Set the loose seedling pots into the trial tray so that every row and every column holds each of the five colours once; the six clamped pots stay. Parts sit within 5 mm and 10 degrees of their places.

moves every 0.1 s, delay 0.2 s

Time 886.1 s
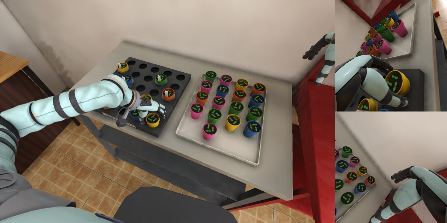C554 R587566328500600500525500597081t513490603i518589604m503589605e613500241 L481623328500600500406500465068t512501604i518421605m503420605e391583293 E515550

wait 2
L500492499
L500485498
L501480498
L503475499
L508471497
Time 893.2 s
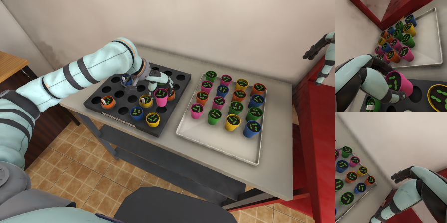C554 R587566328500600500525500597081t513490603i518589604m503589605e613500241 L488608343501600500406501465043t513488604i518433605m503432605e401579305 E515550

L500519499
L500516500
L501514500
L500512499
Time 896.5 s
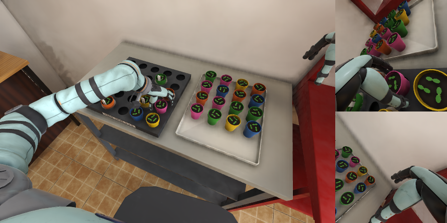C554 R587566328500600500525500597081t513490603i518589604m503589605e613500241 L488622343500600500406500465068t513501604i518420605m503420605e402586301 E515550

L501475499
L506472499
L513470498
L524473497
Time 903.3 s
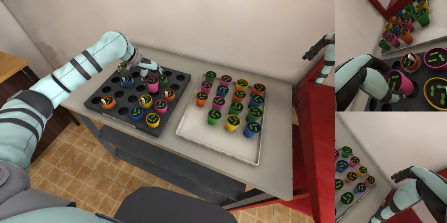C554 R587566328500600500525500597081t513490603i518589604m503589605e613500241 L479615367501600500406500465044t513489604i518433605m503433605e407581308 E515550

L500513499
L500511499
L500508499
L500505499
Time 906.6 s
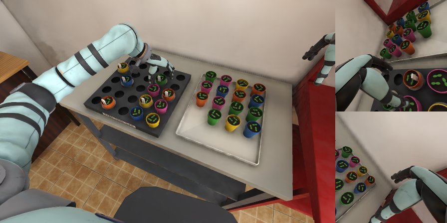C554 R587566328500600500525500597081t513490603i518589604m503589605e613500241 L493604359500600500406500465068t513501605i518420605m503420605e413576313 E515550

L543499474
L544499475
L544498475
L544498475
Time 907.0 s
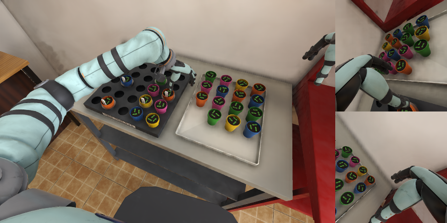C554 R587566328500600500525500597081t513490603i518589604m503589605e613500241 L512604348500600500406500465068t513501605i518420605m503420605e426578317 E515550

L543499475
L541499476e537504500
L538499478
L535501480
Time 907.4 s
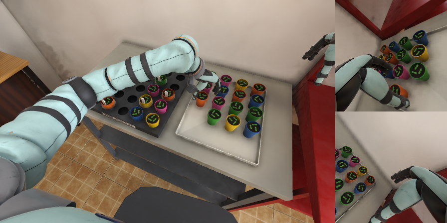C554 R587566328500600500525500597081t513490603i518589604m503589605e613500241 L532603338500600500406500465068t513501605i518420605m503420605e442578318 E515550

L532504481
L527509483
L521515486
L515519490
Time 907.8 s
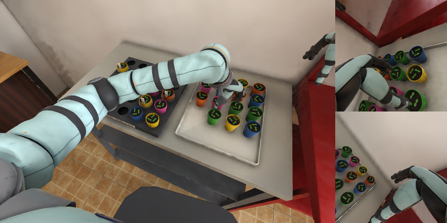C554 R587566328500600500525500597081t513490603i518589604m503589605e613500241 L548605329500600500406500465068t513501605i518420605m503420605e456579316 E515550

L509521493
L503520496
L500518498
L499516499
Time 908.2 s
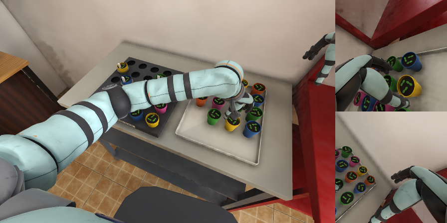C554 R586566328500600500525500597081t513490603i518589604m503589605e612500241 L555615326500600500406500465068t513501605i518420605m503420605e460584313 E515550

L499513500
L499510500
L499506499
L499502498
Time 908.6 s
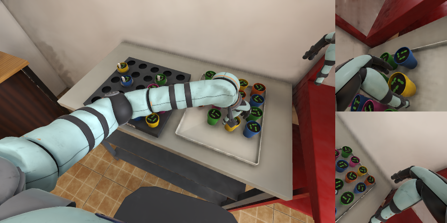C554 R586566328500600500525500597081t513490603i518589604m503589605e613500241 L555622326500600500406500465068t513501605i518420605m503420605e460587311 E515550

hold
hold
hold
Lt500495500i500505500m500505500
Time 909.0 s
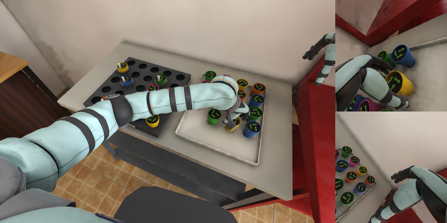C554 R586566328500600500525500597081t513490603i518589604m503589605e613500241 L555624326500600500406500465068t513501605i518421605m503420605e460588311 E515550

hold
Li500505500m500505500
Lt500496500i500505500m500505500
Lt500496500i500505500m500505500
Lt500496500i500505500m500505500
Lt500496500i500505500m500505500
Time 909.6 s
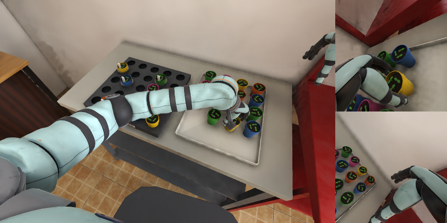C554 R586566328500600500525500597081t513490603i518589604m503589605e613500241 L555624326500600500406500465054t513495605i518428605m503428605e460588311 E515550

Lt500496500i500505500m500505500
Lt500496500i500505500m500505500
Lt500501500i500501500m500505500
Lt500496500i500502500m500501500
Lt500490499i500505499m500501499
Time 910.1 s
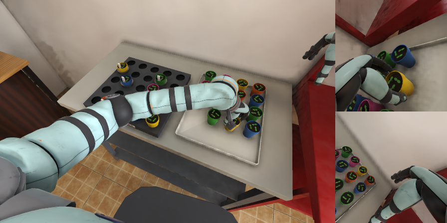C554 R586566328500600500525500597081t513490603i518589604m503589605e613500241 L555624326500600500406500465046t513493605i518434605m503434606e460588311 E515550

Lt501484499i500508499m500503499
hold
Lt501485498i499510499m500506499
L498495499
L498489499
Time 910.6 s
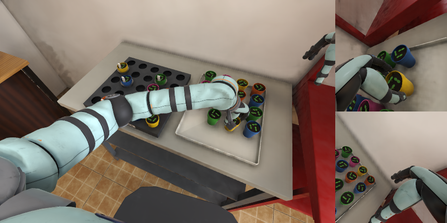C554 R586566328500600500525500597081t513490603i518589604m503589605e613500241 L555624326500600500406500465044t513490605i518434605m503433605e460588311 E515550

L499482499m501506499
L499476499
L497471499
L495466501
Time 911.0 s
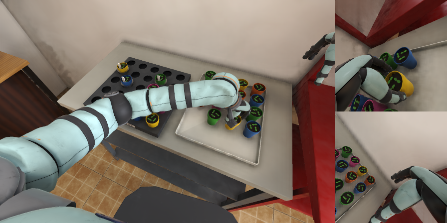C554 R586566328500600500525500597081t513490603i518589604m503589605e613500241 L555618325500600500406500465043t513490605i517434605m503434605e460584313 E515550

L488465505
L478466512
L468473517
L460483520
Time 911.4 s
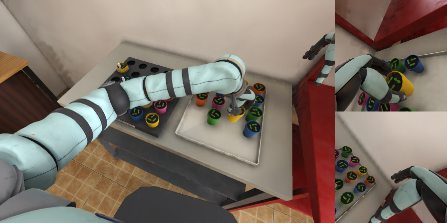C554 R586566328500600500525500597081t513490603i518589604m503589605e612500241 L551604327500600500406500465043t513490605i517434605m503434605e456577317 E515550

L456492522
L454496521e462503500
L454499521
L454500523
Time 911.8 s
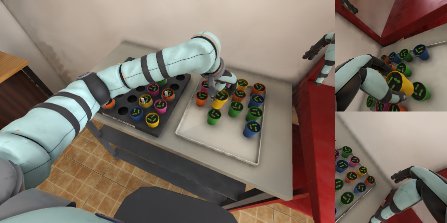C554 R587566328500600500525500597081t513490603i518589604m503589605e613500241 L534598336501600500406501465043t513490605i517434605m503434605e440576319 E515550

L455500523
L456500523
L458499523
L459499524e476499493
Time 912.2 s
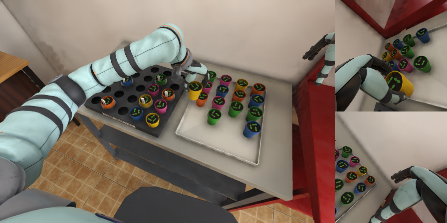C554 R587566328500600500525500597081t513490603i518589604m503589605e613500241 L514598346501600500406501465043t513490605i517434605m503434605e423576317 E515550

L459498523
L458497521
L459497519
L461498518
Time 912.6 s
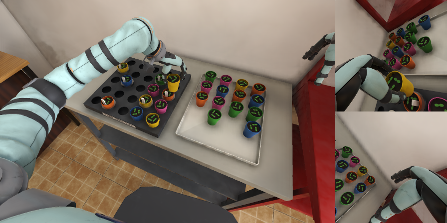C554 R587566328500600500525500597081t513490603i518589604m503589605e613500241 L496598357501600500406501465043t513490605i517434605m503434605e412575313 E515550

L463499517
L465501516
L468503516
L471507515
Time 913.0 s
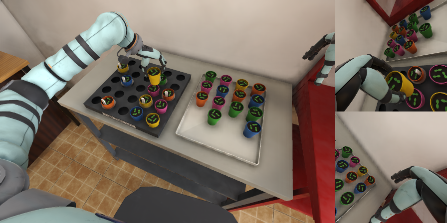C554 R587566328500600500525500597081t513490603i518589604m503589605e613500241 L478598365501600500406501465043t513490605i517435605m503434605e404573310 E515550

L476513512e499508496
L481517510
L486521507
L492522504
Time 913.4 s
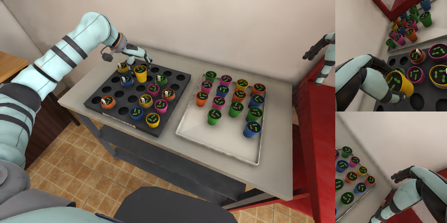C554 R587566328500600500525500597081t513490603i518589604m503589605e613500241 L466603372501600500406501465043t513490605i517435605m503434605e403576307 E515550

L497522501
L500520499
L501517499
L501514499
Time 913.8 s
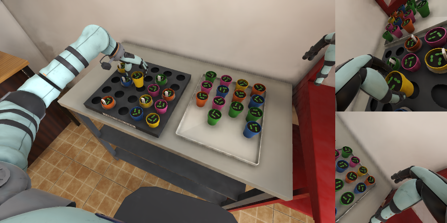C554 R587566328500600500525500597081t513490603i518589604m503589605e613500241 L463614374501600500406500465043t513490605i517435605m503434605e404580306 E515550

L500512498
L500510498
L500507499
L499505500
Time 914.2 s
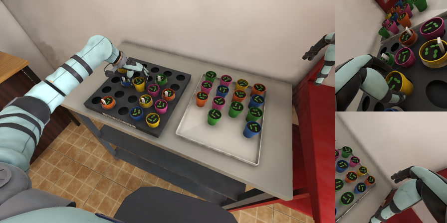C554 R587566328500600500525500597081t513490603i518589604m503589605e613500241 L463621374500600500406500465043t513490605i517435605m503434605e405584305 E515550

L499503499
hold
Lt499486498i500509499
hold
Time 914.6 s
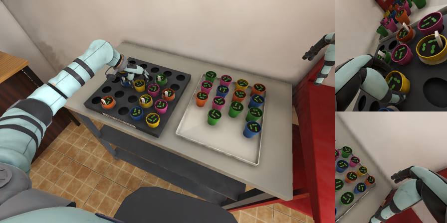C554 R587566328500600500525500597081t513490603i518589604m503589605e613500241 L463623374501600500406500465043t513490604i518434605m503434605e405584305 E515550

hold
Lt500493499i500505499m500503499
Lt501500500i499500500m500501500
L500500500t500501500i500499500m500499500
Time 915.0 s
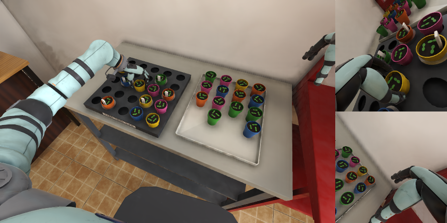C554 R587566328500600500525500597081t513490603i518589604m503589605e613500241 L463623374500600500406500465044t513490604i518434605m503433605e405584305 E515550

Lt500501500i500498500m500498500
L499499499t500502500i500498500m500497500
Lt500502500i500497500m500497500
Lt500508500i500491500m500492500
Lt500509500i500489500m500490500
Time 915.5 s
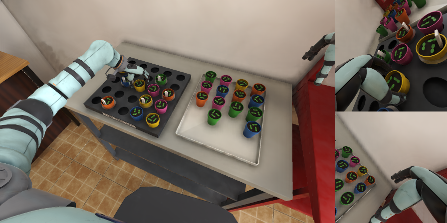C554 R587566328500600500525500597081t513490603i518589604m503589605e613500241 L463624374500600500406500465049t513492604i518432605m503431605e405585305 E515550

Lt500507500
hold
hold
hold
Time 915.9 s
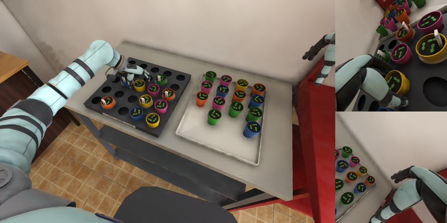C554 R587566328500600500525500597081t513490603i518589604m503589605e613500241 L463624374500600500406500465068t513501604i518421605m503421605e405584305 E515550

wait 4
L501498498
hold
hold
hold
L500493499
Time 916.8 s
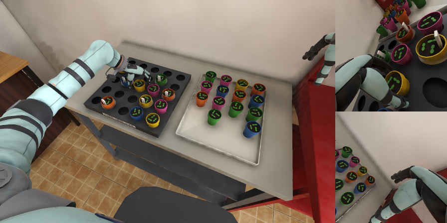C554 R587566328500600500525500597081t513490603i518589604m503589605e613500241 L463624374500600500406500465068t513502604i518420605m503421605e405585304 E515550

L500485499
L500478498
L502473497
L507469495
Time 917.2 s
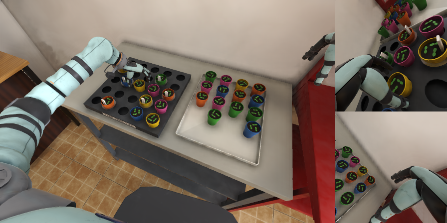C554 R587566328500600500525500597081t513490603i518589604m503589605e613500241 L463618374500600500406500465068t513502604i518420605m503421605e404582305 E515550

L514469491
L525474485
L535482479
L541490475
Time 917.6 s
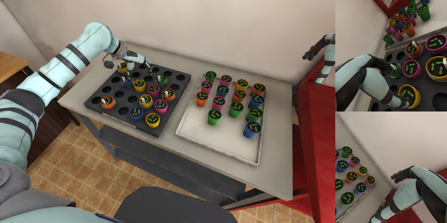C554 R587566328500600500525500597081t513490603i518589604m503589605e613500241 L470606370500600500406500465068t513502604i518420605m503421605e404577308 E515550

L543495474
L543497475e521507508
L543497476
L543498476
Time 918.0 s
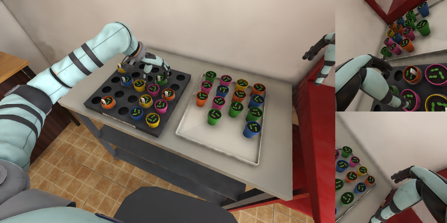C554 R587566328500600500525500597081t513490603i518589604m503589605e613500241 L489604359500600500406500465068t513502604i518420605m503421605e410578311 E515550

L543498476
L543499475
L543500474
L541499474
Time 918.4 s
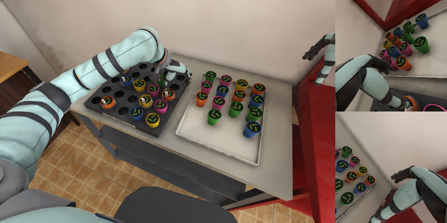C554 R587566328500600500525500597081t513490603i518589604m503589605e613500241 L509604349500600500406500465068t513502604i518420605m503421605e421579315 E515550

L538499476e532506504
L536501478
L534504481
L529510484
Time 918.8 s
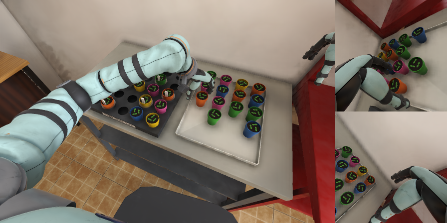C554 R587566328500600500525500597081t513490603i518589604m503589605e613500241 L526604339500600500406500465068t513502604i518420605m503421605e435580317 E515550

L523516487
L516519490
L509521493
L504520496
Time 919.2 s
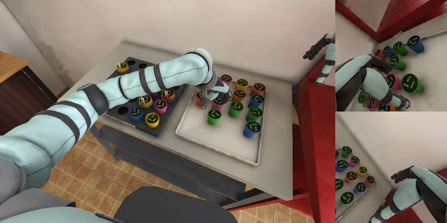C554 R586566328500600500525500597081t513490603i518589604m503589605e613500241 L538611333500600500406500465068t513502604i518420605m503421605e445584315 E515550

L500518498
L498515500
L498513500
L499510499
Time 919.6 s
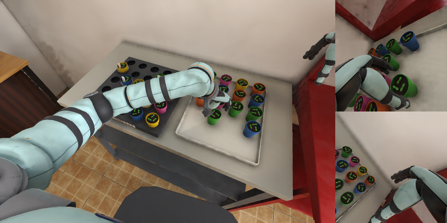C554 R587566328500600500525500597081t513490603i518589604m503589605e613500241 L539620333500600500406500465068t513502604i518420605m503421605e446589313 E515550

L500506499
L499503499
hold
hold
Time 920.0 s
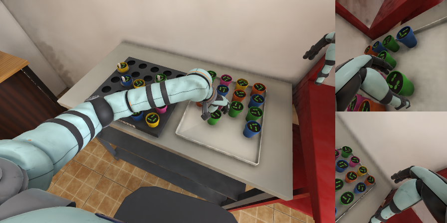C554 R587566328500600500525500597081t513490603i518589604m503589605e613500241 L539623333500600500406500465068t513502604i518420605m503421605e445590312 E515550

L499498499
hold
hold
hold
L498498499
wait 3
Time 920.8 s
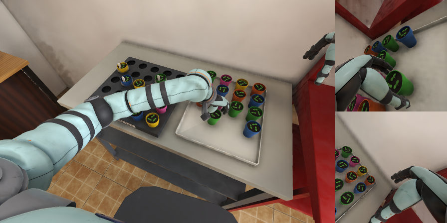C554 R587566328500600500525500597081t513490603i518589604m503589605e613500241 L539623332500600500406500465068t513502604i518420605m503421605e445591312 E515550

Lt500494500i500504500m500505500
hold
Li500504500m500505500
Lt499495500i500504500m500505500
Lt499495500i500505500m500505500
Lt500495500m500505500
Lt500495500i500505500m500505500
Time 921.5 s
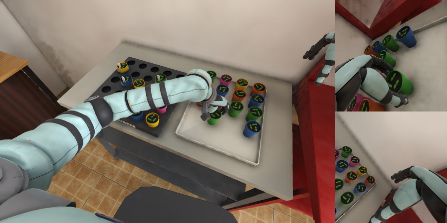C554 R587566328500600500525500597081t513490603i518589604m503589605e613500241 L539623332500600500406500465055t513495604i518426605m503427605e445591312 E515550

Lt500495500i500505500m500505500
Li500505500m500505500
Lt500501500i500505500m500500499
Lt500495500i500502500m500501500
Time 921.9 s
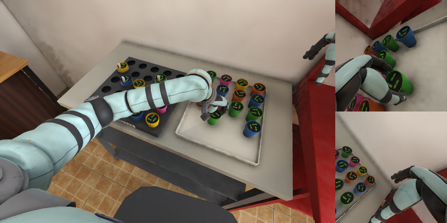C554 R587566328500600500525500597081t513490603i518589604m503589605e613500241 L539623332500600500406500465046t513491604i518432605m503433606e445591312 E515550

Lt501489499i500504499m500503499
Lt501483498i500507499m500505499
Lt501485498
Li499510499m500507499
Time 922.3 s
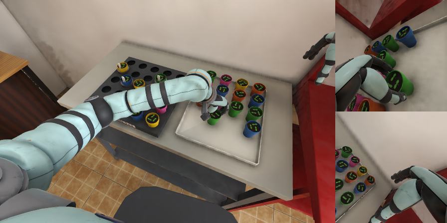C554 R587566328500600500525500597081t513490603i518589604m503589605e613500241 L539623332500600500406500465044t513489604i518432605m503433605e445591312 E515550

L499495499
L499489499
L499483500
L500477500
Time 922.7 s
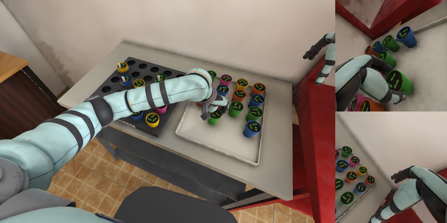C554 R587566328500600500525500597081t513490603i518589604m503589605e613500241 L539622332500600500406500465044t513489604i517433605m503433605e445590312 E515550

L499471500
L497466500
L489465501
L477466502e484485507
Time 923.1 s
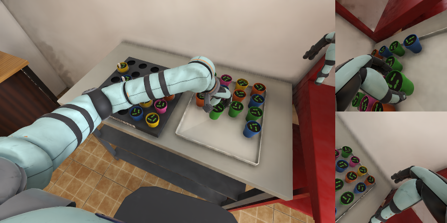C554 R587566328500600500525500597081t513490603i518589604m503589605e613500241 L538610333500600500406500465044t513489604i517433605m503434605e445583316 E515550

L466472503
L456483505
L451492505
L450497504t499485498i500509499
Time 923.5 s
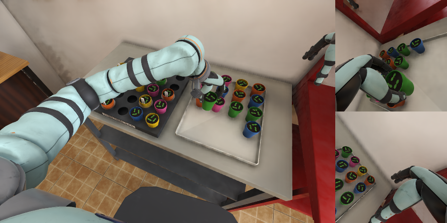C554 R586567328500600500525500597081t513490603i518589604m503589605e613500241 L525599335501600501406501465044t513489604i517433605m503434605e433578318 E515550

L450499504e456500488
L451499504
L450499505
L449499505e458496480
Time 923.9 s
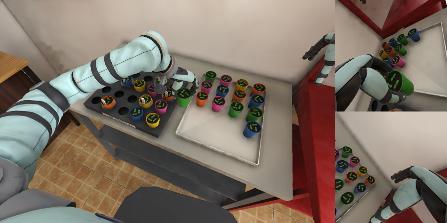C554 R587566328500600500525500597081t513490603i518589604m503589605e613500241 L503598336501600500406501465044t512489604i518433605m503433605e413578312 E515550

L449499505
L451500504
L454500503
L456500504e472493476
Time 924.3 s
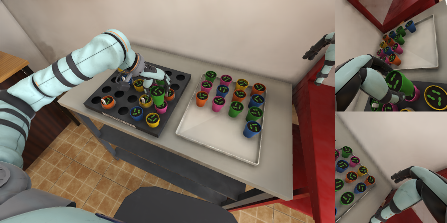C554 R587566328500600500525500597081t513490603i518589604m503589605e613500241 L481598339501600500406501465044t512489604i518433605m503433605e395575302 E515550

L458501504
L461502503
L465505503
L468509503t502485498
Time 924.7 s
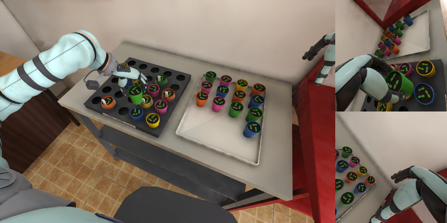C554 R587567329500600500525500597081t513490603i518589604m503589605e613501242 L463599341501600500406501465044t512489604i518433605m503433605e383572291 E515550

L474514502
L480519501e495511487
L487521500
L492521500
